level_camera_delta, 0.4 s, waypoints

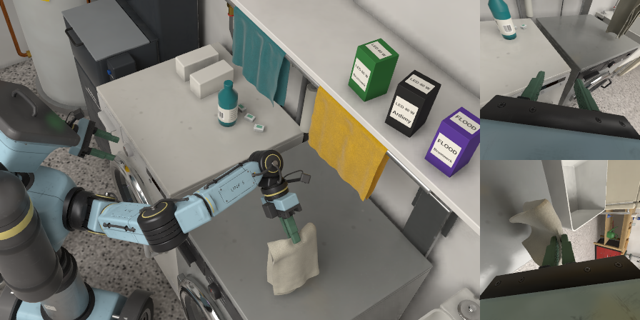R 179 1186 730, 38 71 -59, 39 -70 -59, 8. L -352 1275 1096, 89 45 -2, -6 7 -100, 58. Camera 1422, 3 77 64, 100 -3 0

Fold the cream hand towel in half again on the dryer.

R499501501500501501497 L500500500
